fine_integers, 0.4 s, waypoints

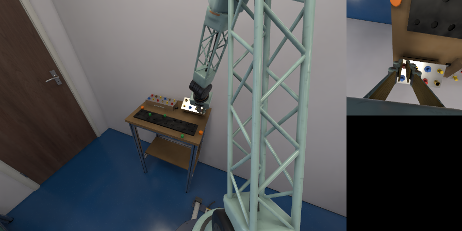R 686 -290 959, 40 -40 -82, 70 71 0, 12. Base. Head -21 39. Camera 60 179 1523, 72 -28 -63, -36 -93 0
68608,-28963,95930,9750,23746,-3015,1218,0,0,0,-3671,6823

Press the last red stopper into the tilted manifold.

68608,-28964,95934,9754,23725,-3035,2239,-2,-8,0,-3654,6828
